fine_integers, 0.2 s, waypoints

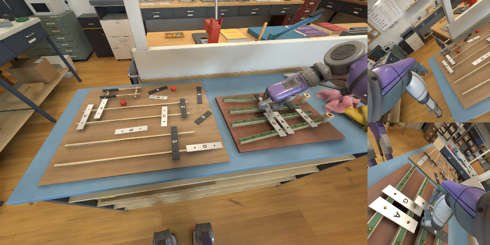R 468 -389 60, 17 -1 -99, 3 100 -1, 10, tips 18 29 107, 18 64 108, 7 45 63, -10 43 56. L 353 444 262, 0 0 -100, -100 0 0, 96, tips 15 12 123, 21 -106 124, 4 -106 125, -13 -107 122. Base. Head -8 52. Camera 171 -11 412, 61 -9 -79, -14 -99 0
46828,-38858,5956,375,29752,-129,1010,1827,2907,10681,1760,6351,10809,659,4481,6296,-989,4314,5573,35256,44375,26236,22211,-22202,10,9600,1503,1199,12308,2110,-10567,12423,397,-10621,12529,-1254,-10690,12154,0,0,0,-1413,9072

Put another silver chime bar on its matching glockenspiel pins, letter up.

43147,-43978,6057,-163,29844,-59,0,1831,3590,10307,1884,5586,10491,659,4483,6287,-987,4317,5566,35281,44390,26226,22216,-22205,-5,9600,1502,1199,12308,2111,-10566,12423,396,-10620,12530,-1255,-10690,12154,1,16,0,-1415,9068
